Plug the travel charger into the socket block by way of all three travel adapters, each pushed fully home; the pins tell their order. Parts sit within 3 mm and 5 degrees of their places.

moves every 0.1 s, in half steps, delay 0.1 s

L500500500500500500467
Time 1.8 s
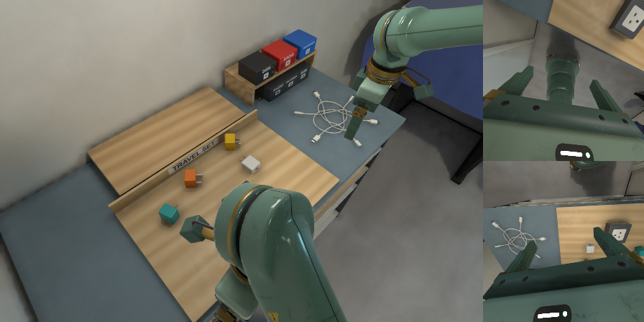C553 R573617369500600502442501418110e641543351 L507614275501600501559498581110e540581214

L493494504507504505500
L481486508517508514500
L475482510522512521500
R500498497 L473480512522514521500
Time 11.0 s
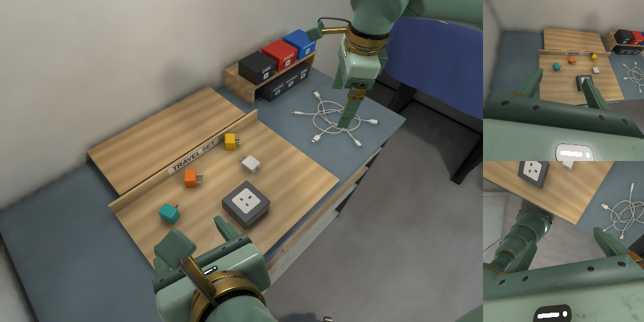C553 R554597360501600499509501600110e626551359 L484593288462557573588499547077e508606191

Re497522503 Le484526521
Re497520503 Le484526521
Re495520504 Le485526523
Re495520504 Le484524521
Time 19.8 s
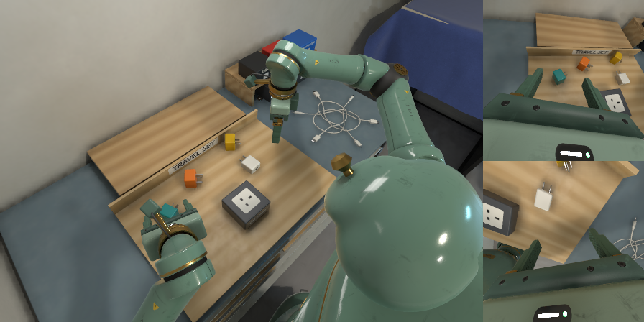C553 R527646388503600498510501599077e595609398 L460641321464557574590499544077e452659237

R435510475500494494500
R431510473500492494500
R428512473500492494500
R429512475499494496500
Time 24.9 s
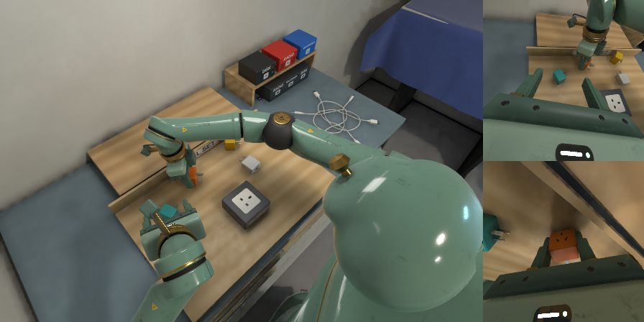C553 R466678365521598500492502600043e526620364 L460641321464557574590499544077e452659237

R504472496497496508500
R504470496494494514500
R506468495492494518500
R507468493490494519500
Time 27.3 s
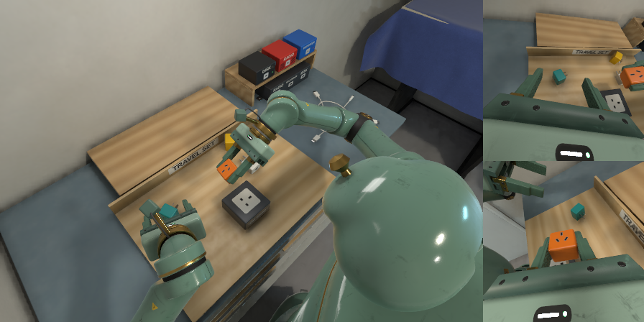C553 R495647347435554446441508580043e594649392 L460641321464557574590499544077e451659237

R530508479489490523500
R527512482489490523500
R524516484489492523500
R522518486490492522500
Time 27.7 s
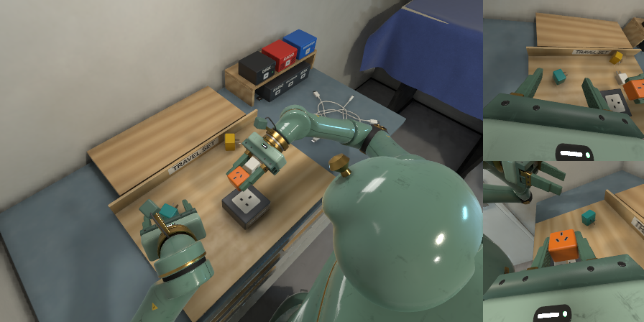C553 R500649343431539439435504576043e603655389 L460641321464557574590499544077e451659237

R518520487490492519500
R513520491492494518500
R512520492494496514500
R510520494497496508500
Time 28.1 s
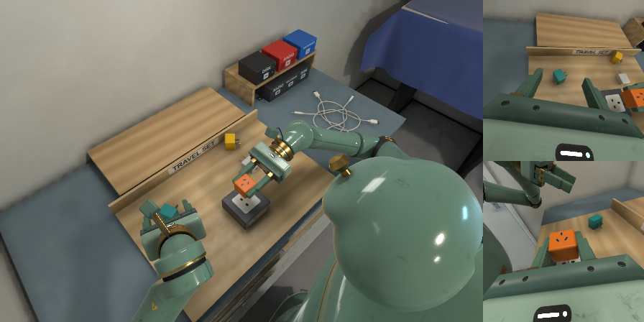C553 R503653341429524433431499573043e611661383 L460641321464557574590499544077e451659237

R507520493
R504516496
R503510497
hold
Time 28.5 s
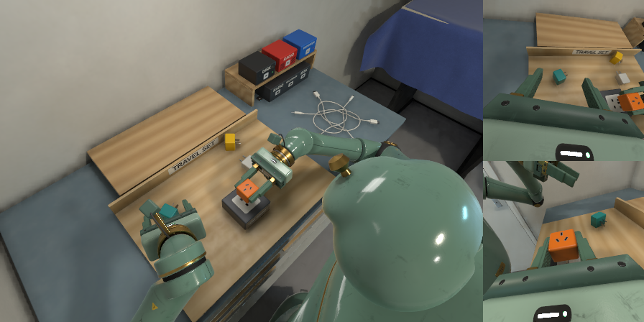C553 R505657340430522432430498572043e614664380 L460641321464557574590499544077e451659237

hold
hold
Re501494501
Re505474514
Re507458526
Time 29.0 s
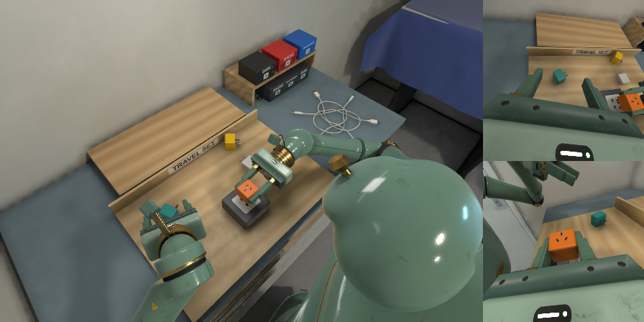C553 R505657340430522432430498572043e614661381 L460641321464557574590499544077e452659237

R500500500499500501500e507454529
Re504460523
hold
hold
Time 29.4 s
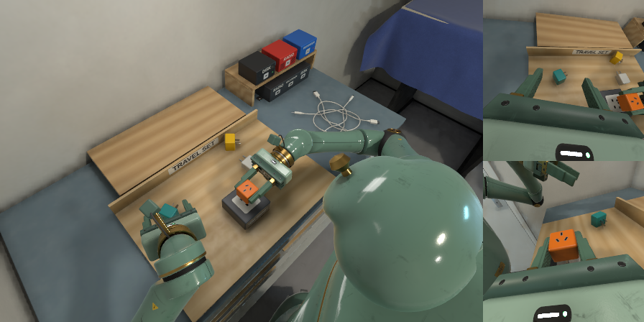C553 R505658340430521432430499572043e615654386 L460641321464557574590499544077e452659237

hold
R500502500
R497508500
R496510498
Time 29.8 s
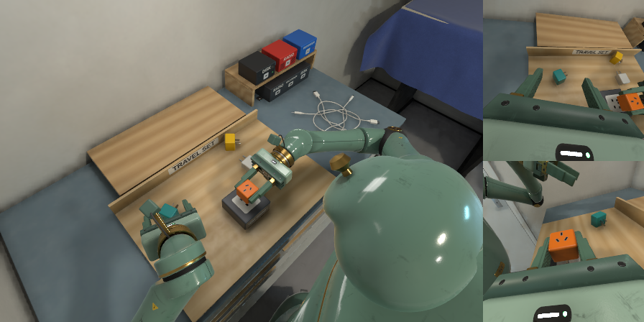C553 R505658340430521432430498572043e615654386 L460641321464557574590499544077e452659237

R497510497
R499506499
hold
hold
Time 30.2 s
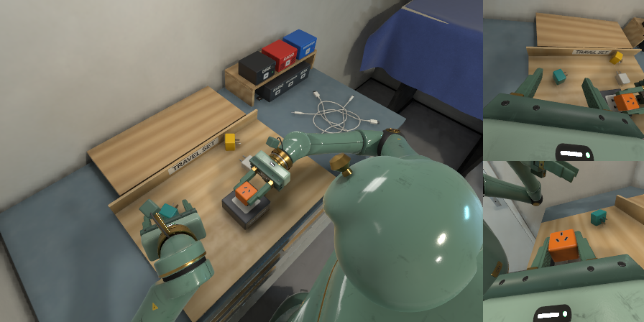C553 R504660340430521432430499572043e614655385 L460641321464557574590499544077e452659237

hold
R501500499
R501502499
R500504500
R500504500
R500506500501500499500
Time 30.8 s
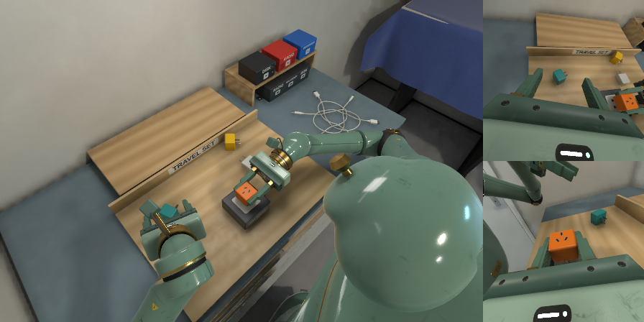C553 R504660340430521432430498572043e614656385 L460641321464557574590499544077e452659237

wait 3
R500504500
R501504501
hold
R503504500
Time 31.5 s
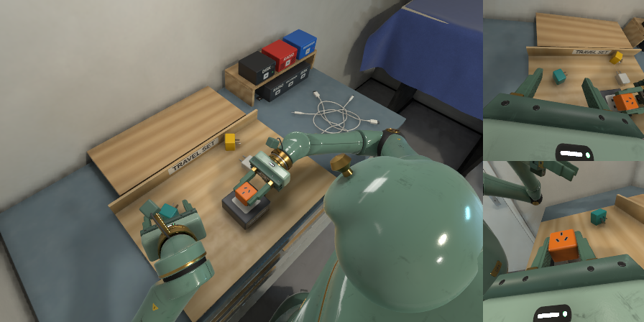C553 R504661340430522432430498572043e614655385 L460641321464557574590499544077e452659237

R501504499
hold
R500504497
R499504499
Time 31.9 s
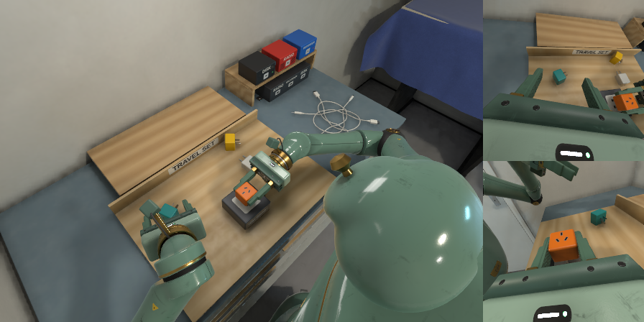C553 R504661340430522432430498572043e614655385 L460641321464557574590499544077e452659237

hold
R497504500
R497504503
hold
R500504503
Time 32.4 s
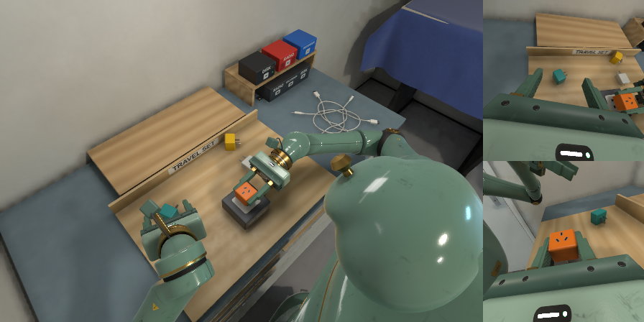C553 R504661340430522432430498571043e614655385 L460641321464557574590499544077e452659237

R503504503
hold
R504504502
R507504502
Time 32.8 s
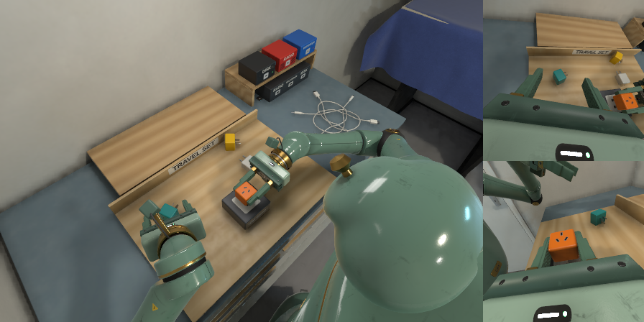C553 R504661340430521432430498572043e614655385 L460641321464557574590499544077e452659237

R504502499
R499502499
R499502499500500500500
hold
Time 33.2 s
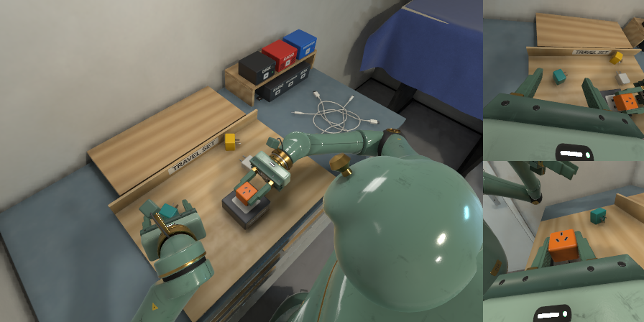C553 R504661340430522432430498571043e614656385 L460641321464557574590499544077e452659237

R501502499
R501506499
R501508499
R500510500
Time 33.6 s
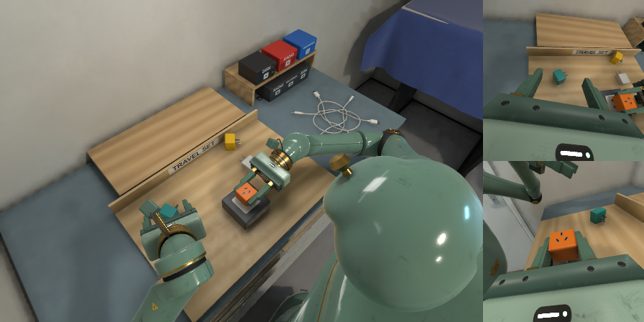C553 R504662340430522432430498572043e615656385 L460641321464557574590499544077e452659237

R500510500
R500508500
R500508500
R501510499
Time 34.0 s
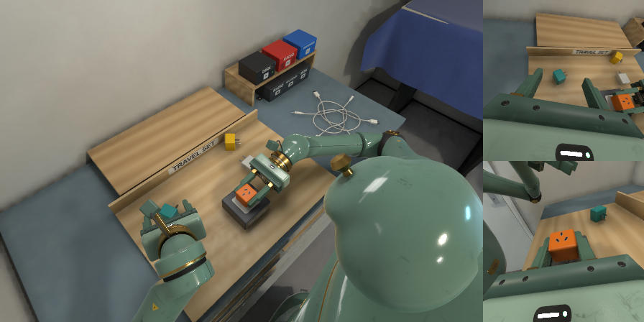C553 R504664340430521432430498572043e615657384 L460641321464557574590499544077e452659237

R501510499501500501500
R500510500
R500510500
R499510499
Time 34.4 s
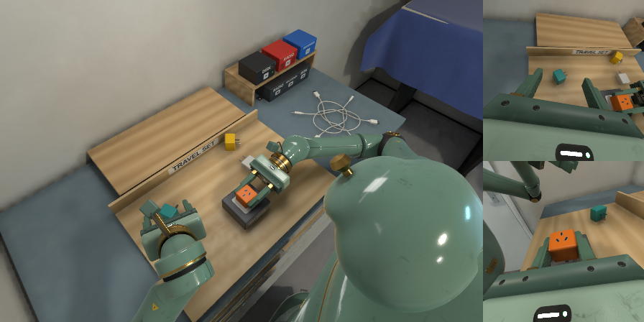C553 R504665340430521432430497571043e615657384 L460641321464557574590499544077e452659237

R500512500
R500512500
R500512500499500499500
R500512500
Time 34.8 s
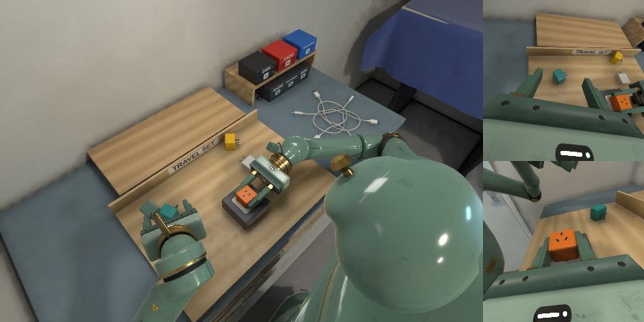C553 R504666340430521432430497571043e615658383 L460641321464557574590499544077e452659237

R499512499500500500500
hold
R500512500
R500514500
R500500500
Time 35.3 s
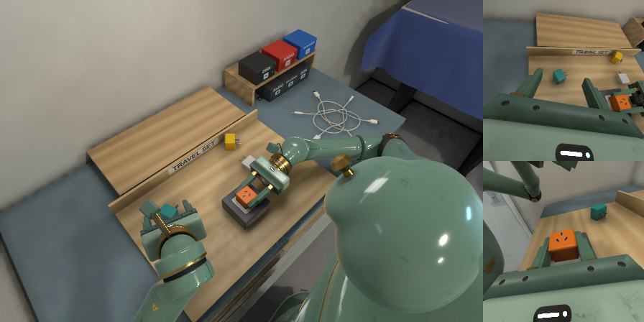C553 R504666340430520432430497571043e615658383 L460641321464557574590499544077e452659237

hold
hold
hold
hold
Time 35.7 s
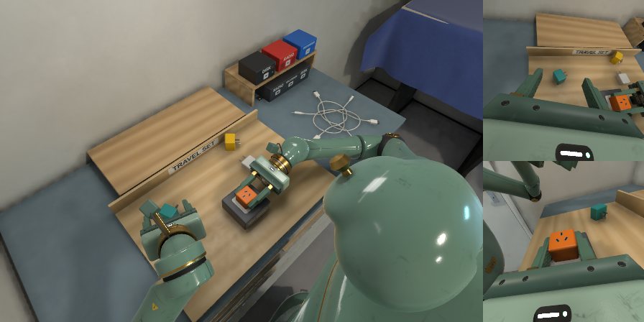C553 R504666340430520432430497571043e615658383 L460641321464557574590499544077e452659237

R500500500500500500521 L498484504504500502500
L494466508510498502500
L492454509513498502500
R500498500 L491448511515498502500
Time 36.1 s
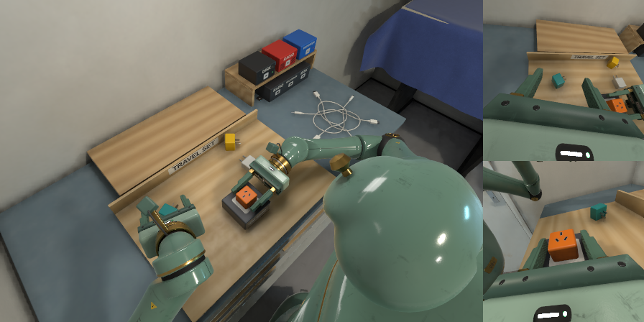C553 R504666340430520432430497571064e615658383 L459636322463553576589498545077e451658238

R500490500 L491440511517498504500
R500480500 L494436511518498503500
R500474500 L495432510518498503500e497484524
R499474501 L494428508520498504500
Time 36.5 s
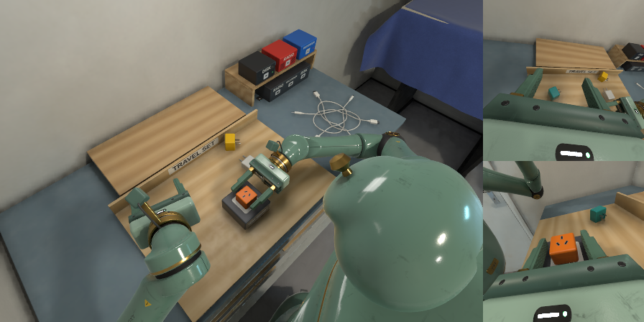C553 R504663340430520432430497571064e615657384 L458623325461543582589494546077e449654242

R496472498501500499500 L494426505521498503500
R493468498503498497500 L496424501521498503500
R490470498510498494500 L499426499521498503500
R486472496515498490500 L501426499521500503500
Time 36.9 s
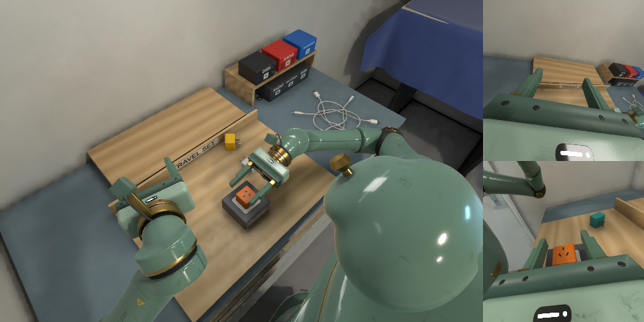C553 R502656340431525432429497571064e611653387 L456604326459527587588488546077e448647248

R479470494516496488500 L502426496521500503500e500482521
R475472493518494487500 L502430493521500503500
R472476493522496486500 L501434492521500503500
R469480492524496484500 L502436490518500503500
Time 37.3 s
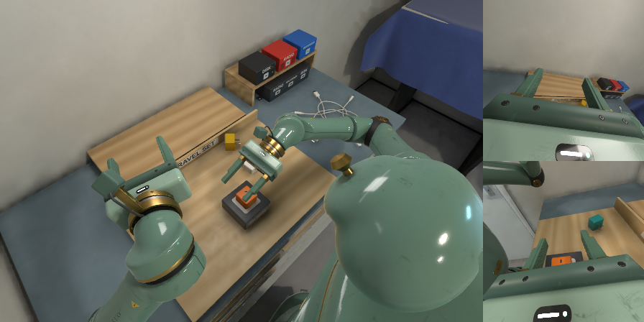C553 R498651339436538434427495568064e603649391 L457591325459514590588483543077e448643251

R465482494522496483500 L505442490517500501500
R464486492524496482500 L505448490517500501500
R461490492527496482500 L503456492514500501500
R459492490527494482500 L503464492510500502500
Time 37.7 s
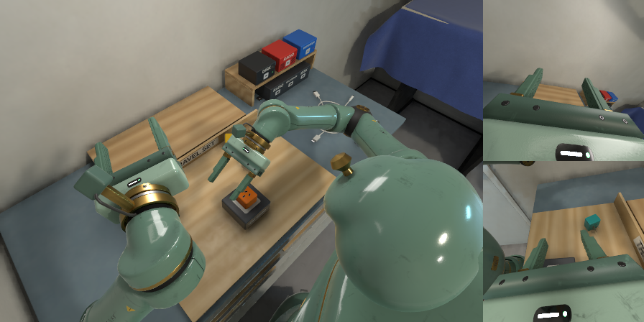C553 R489648338446561442423492563064e582639395 L457578323458502591589478541077e447638254

R459496490527494482500 L503478495
R458500492527494482500 L502492496503500500500
R458504492527494482500 L501498499
R457506490528494480500
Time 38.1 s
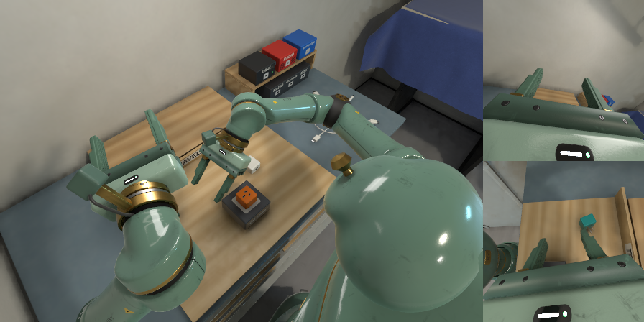C553 R481648336457576451419492558064e568631394 L457575322458499591589477540077e447636255

R457508490528496480500
R458510492527496482500
R461512492527494482500
R462514493528494480500
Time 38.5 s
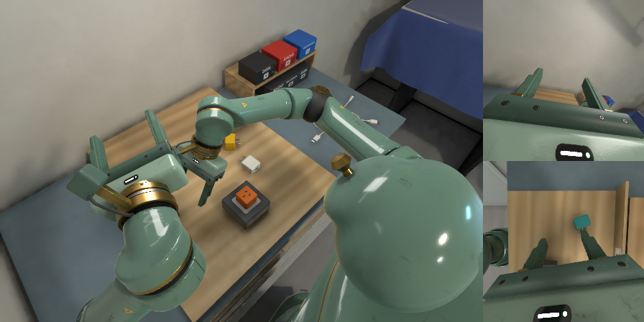C553 R470651334473591469415493552064e547617385 L458575322458499591589477540077e447636255

R465516494528494483500
R466518495528494483500
R468520497527496482500
R470522497525496483500
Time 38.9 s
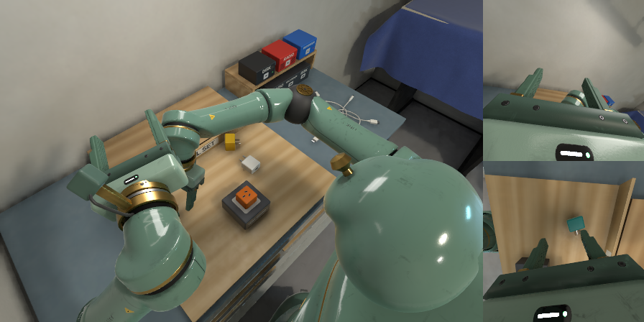C553 R462655334488599488412495547064e533608372 L458575322458499591589477540077e447636255

R473522497524494484500
R475522498524494484500
R477522499522496486500
R482522497521496487500
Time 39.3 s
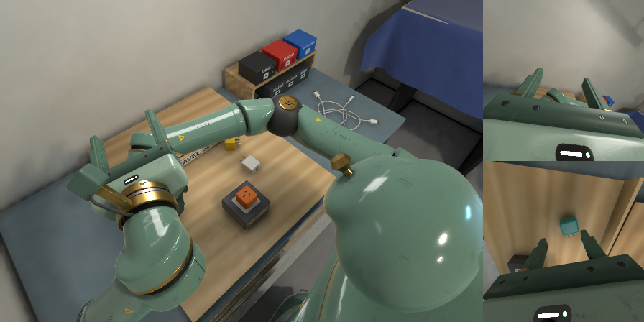C553 R457659333499600503410498544064e526605361 L458575322458499591589477540077e447636255

R486522499519496488500
R487520501518496490500
R489518499513498491500
R492516499509498495500
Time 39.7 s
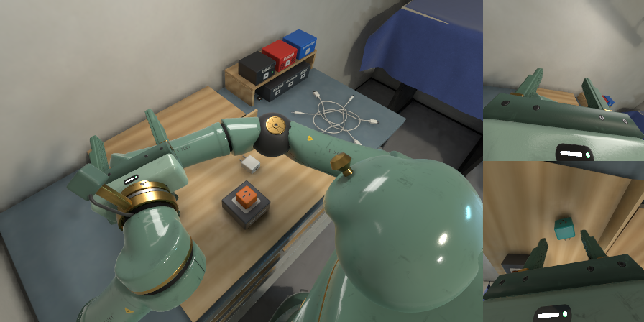C553 R453665333509598517409501541064e518606344 L457575322458499591589477540077e447636255

R496510498
hold
hold
hold
hold
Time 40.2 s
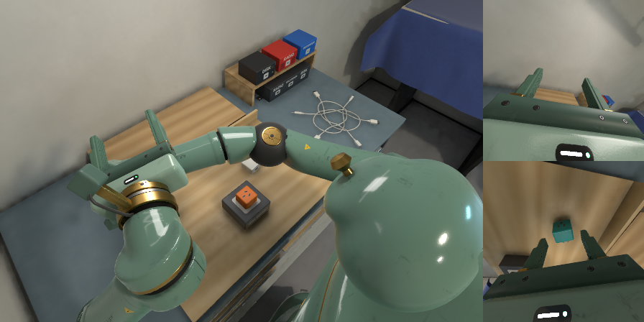C553 R453666333510598519409501540064e517607342 L457575322458499591589477540077e447636255

hold
hold
L501498499
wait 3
R503514503
R505530506501500499500
R505536506
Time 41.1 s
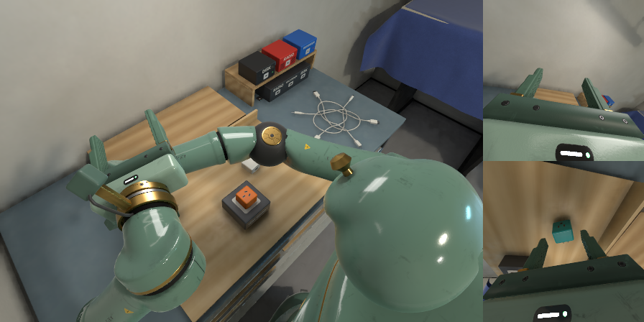C553 R453668334510598519409501541064e517609343 L458575322458499591589477540077e447636255

R505534506
R505534506
R505532506
R505528506
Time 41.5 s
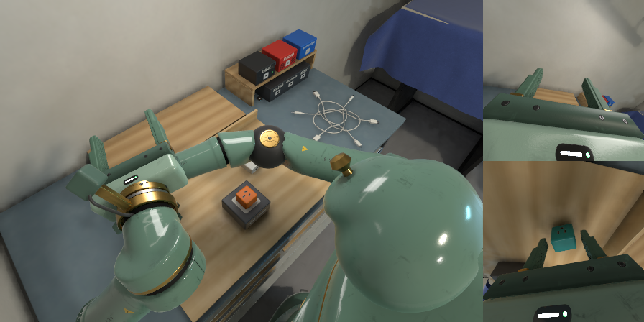C553 R454675335510598520409502540064e517612344 L458575322458499591589477540077e447636255

R502524506
R503514503
hold
hold
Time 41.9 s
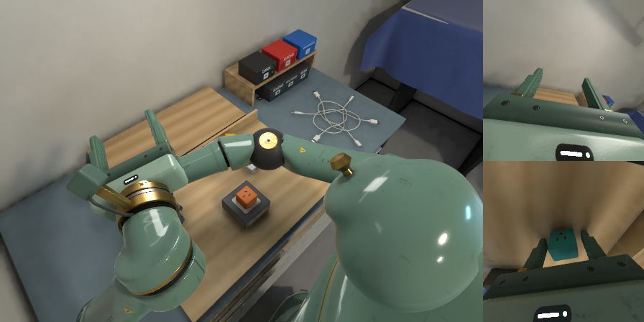C553 R455681336510598520409502541064e517615346 L457575322458499591589477540077e447636255

R501498499500500500460
R501498499500500500460
R500498500500500500460
R500498500500500500490
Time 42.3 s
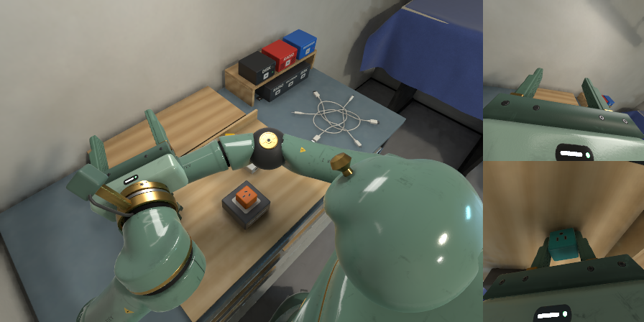C553 R455681336510598520409502540043e517615346 L457575322458499591589477540077e447636255

R501500499500500500490
R501500499500500500490
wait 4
R501490499
R503480500
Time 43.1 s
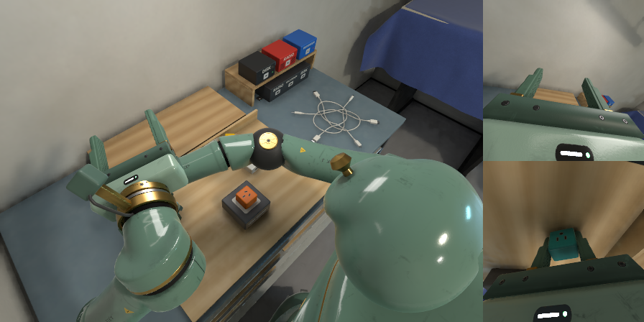C553 R455680336510598520409502541043e517615345 L457575322458499591589477540077e447636255

R504474502
R504474502499502501500
R504470499493502507500
R506468498487502509500
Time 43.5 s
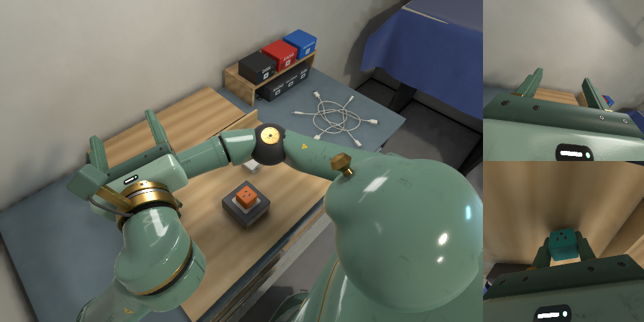C553 R455675336509598518409501541043e519611349 L457575322458499591589477540077e447636255

R509466498485504510500
R509464498482506513500
R511464498479504513500e531500558
R516464500479504513500
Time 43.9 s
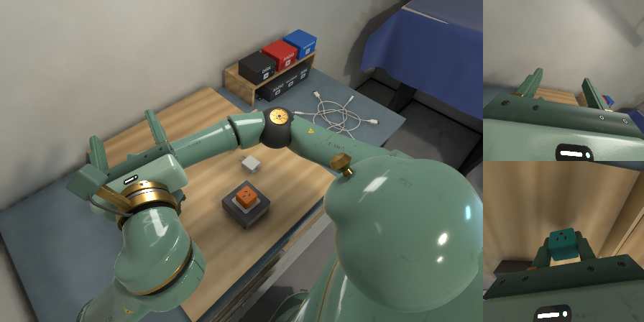C553 R456669336502600508410498544043e523609357 L457575322458499591589477540077e447636255

R518462500479506513500
R520460498478506514500
R523462499476504516500
R526462499475504517500
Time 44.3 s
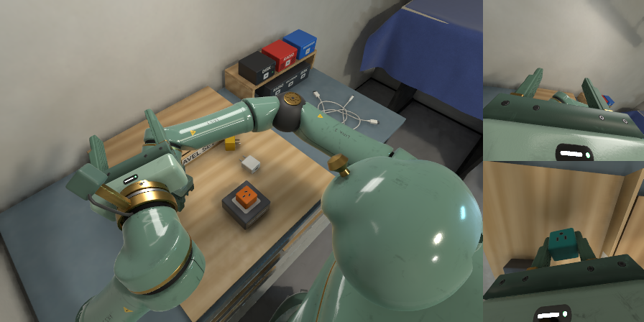C553 R460660336489599490412495548043e533610373 L458575322458499591589477540077e447636255

R530464500475506517500
R533464501475506517500
R533464501475506517500
R535468501473506518500
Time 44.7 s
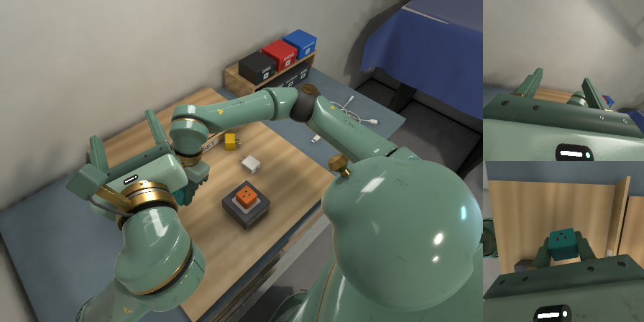C553 R467652336475593473415493553043e545615384 L457575322459499591589477540077e447636255

R537472502473506518500
R541472504473506518500
R542474503475504517500
R542478503475504517500
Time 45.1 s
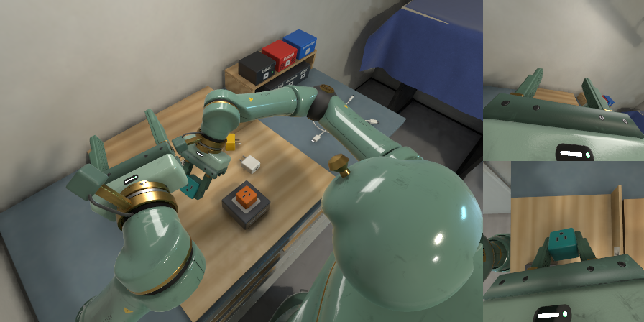C553 R474646336463583459419492558043e556621391 L457575322459499591589477540077e446636255

R541482504475506517500
R542484505473506518500
R544488504475504520500
R541492504476504518500
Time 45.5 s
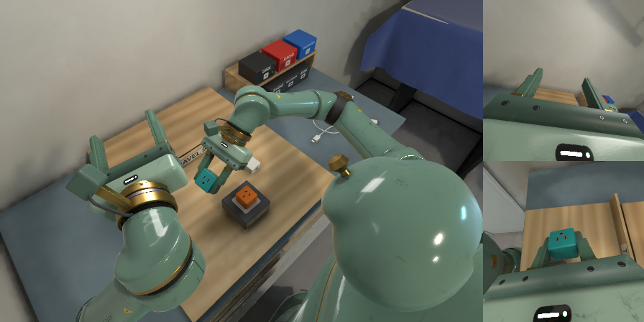C553 R484642337448566445423492563043e576633396 L458575322459499591589477540077e446636255

R541496504476504516500
R541500504476504516500e573544492
R538504504476504516500
R535508504479504516500
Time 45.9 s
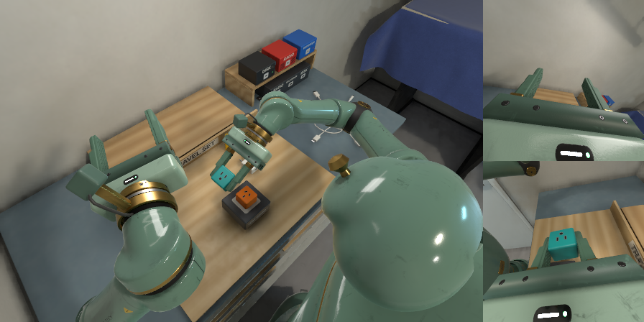C553 R492641338440550438426494567043e588640395 L457575322458499591589477540077e447636255

R534512505481504514500
R531514505481504514500
R524516503482504513500
R520518501484504512500
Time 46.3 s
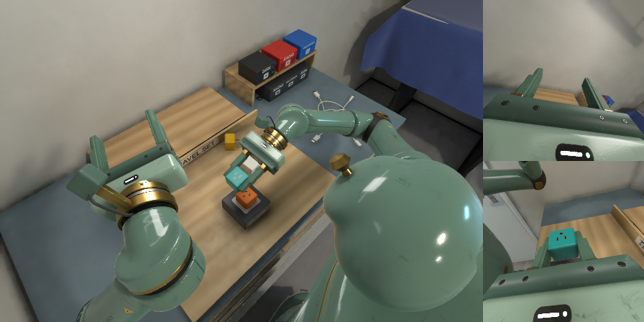C553 R499643340433533434429496570043e603647392 L458575322459499591589477540077e447636255

R517520501488502508500
R514520501491502505500
R511520501
R508518501
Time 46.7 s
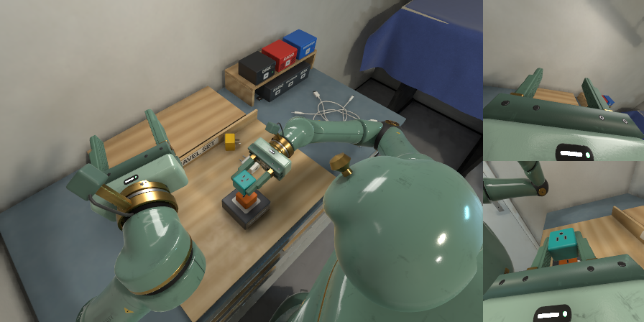C553 R503648340430522433431498572043e612651388 L458575322458499591589477540077e447636255

R504510499
hold
hold
hold
